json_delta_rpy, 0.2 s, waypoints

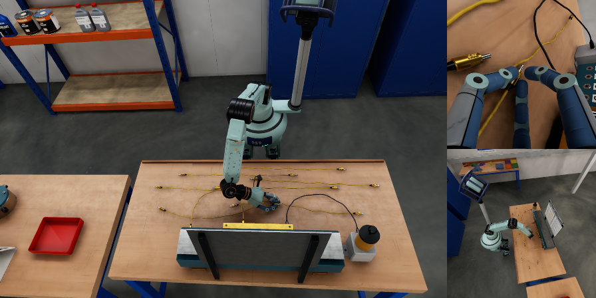R 508 67 23, 0 84 -54, 86 28 42, 10, tips 0 -13 147, 11 7 147, -11 7 147. Base. Camera 1204 -18 1310, -62 -11 -78, -6 99 -10

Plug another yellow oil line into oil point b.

{"arm": {"position": {"x": 10.9, "y": 0.9, "z": -1.0}, "rotation": {"roll": 0.0, "pitch": 0.0, "yaw": -1.0}, "thumb": {"thumb_x": 0.0, "thumb_y": 0.1, "thumb_z": 0.0}, "index": {"index_x": -0.1, "index_y": 0.4, "index_z": -0.3}, "middle": {"middle_x": -0.5, "middle_y": -0.5, "middle_z": 0.2}}, "base": {"forward": 0.1, "left": 0.0, "turn_left": 0.0}}
